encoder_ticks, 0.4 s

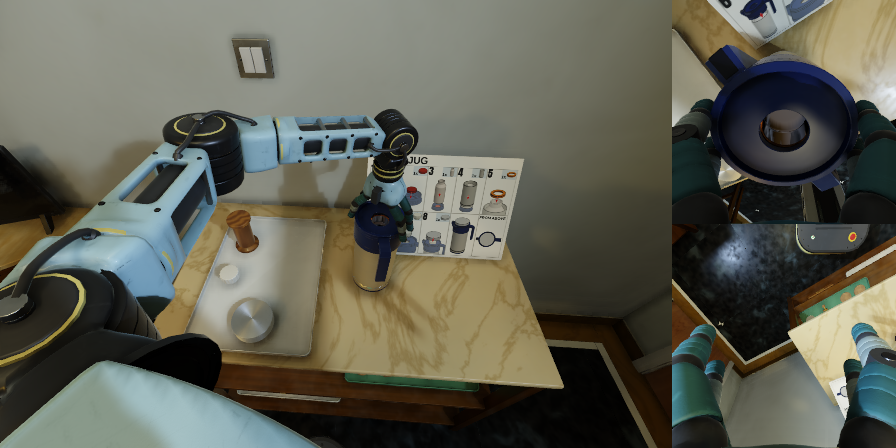R joints -8 116 22 124 118 -86 -50, 364 -304 419, 0 0 -100, 0 100 0, 112, tips 19 -66 131, 19 66 131, -19 66 131, -19 -66 131. L joints 84 39 -92 77 -94 83 -51, 556 217 240, 1 0 -100, 1 -100 0, 112, tips 19 67 131, 19 -66 131, -19 -66 131, -19 67 131. Torso joints 798. Base. Head 34 48. Camera 117 43 737, 55 38 -74, 56 -83 0
1959,3363,2293,3462,3390,1073,1478,112,19,-66,131,19,66,131,-19,66,131,-19,-66,131,2999,2488,1002,2926,980,2988,1472,112,19,67,131,19,-66,131,-19,-66,131,-19,67,131,798,0,0,2048,2435,2593

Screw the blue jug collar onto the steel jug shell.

1961,3361,2293,3464,3389,1072,1479,112,19,-66,131,19,66,131,-19,66,131,-19,-66,131,3000,2490,1001,2932,981,2991,1466,112,19,75,125,19,-74,126,-19,-74,126,-19,75,125,798,0,0,2048,2435,2593
